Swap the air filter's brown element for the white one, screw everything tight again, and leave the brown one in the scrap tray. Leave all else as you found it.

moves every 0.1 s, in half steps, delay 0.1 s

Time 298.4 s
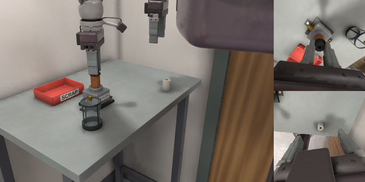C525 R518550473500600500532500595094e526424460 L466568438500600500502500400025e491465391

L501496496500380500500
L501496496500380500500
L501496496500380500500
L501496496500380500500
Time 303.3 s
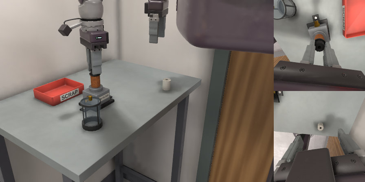C525 R518550473500600500532500595094e526424460 L466568437500600500440500580025e492465391

L501498494500386500500
L503498497500386500500
L503498497500388500500
L503498497500388500500
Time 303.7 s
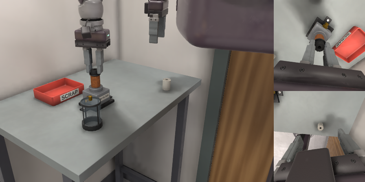C525 R518550473500600500532500595094e526424460 L466568437500600500400500509025e492465391

L503498497500388500500
L503498497500386500500
L503498497500386500500
L503498497500386500500
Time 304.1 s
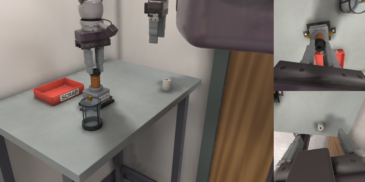C525 R518550473500600500532500595094e526424460 L467568437500600501426500432025e492465391

L503498497500386500500
L503498497500388500500
L503498497500388500500
L503498497500388500500
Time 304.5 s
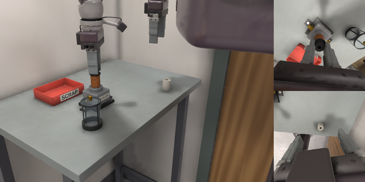C525 R518550473500600500532500595094e526424460 L467568438500600501502501400025e492465391

L503498497500386500500
L503498497500388500500
L503498497500388500500
L501496496500388500500
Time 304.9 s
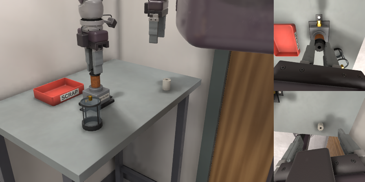C525 R518550473500600500532500595094e526424460 L467568438500600501576501435025e492465391

L501498496500388500500
L501498496500388500500
L501498496500424500500
L501498496500468500500
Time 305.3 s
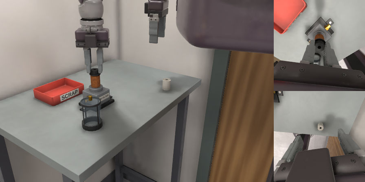C525 R518550473500600500532500595094e526424460 L466568438500600501599500512025e492465391

hold
hold
L501498496500502500512
hold
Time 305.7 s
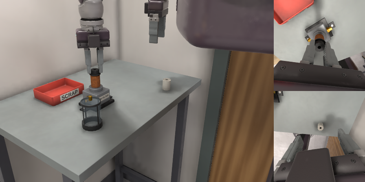C525 R518550473500600500532500595094e526424460 L466568438500600501597500526025e492465391

L502496498500504500500
L502496498500538500500
L502498498500582500500
L501498496500606500500
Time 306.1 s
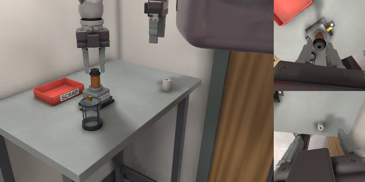C525 R518550473500600500532500595094e526424460 L466568437500600500599500515037e492465391

L501498496500612500500
L501498496500614500500
L502498498500614500500
L502498498500614500500
